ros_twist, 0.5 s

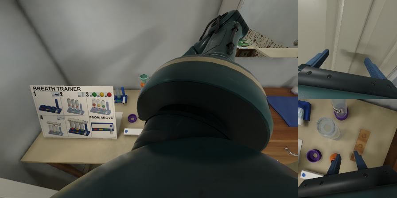R 242 -529 93, 18 -20 -96, -60 -80 5, 41. L 318 465 610, 96 27 -7, 27 -96 0, 110. Base. Head -65 46. Camera 64 -73 634, 30 -63 -72, -90 -43 0

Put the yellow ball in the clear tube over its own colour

right_twist: {linear: {x: -0.073, y: -0.017, z: -0.056}, angular: {x: 0.06, y: -0.06, z: -0.03}}
right_gripper: {position: 0.045}
left_twist: {linear: {x: 0.000, y: 0.000, z: 0.000}, angular: {x: 0.00, y: 0.00, z: 0.00}}
left_gripper: {position: 0.110}
cmd_vel: {linear: {x: 0.000, y: 0.000}, angular: {z: 0.000}}
head: {pan: 0.00, tilt: 0.00}
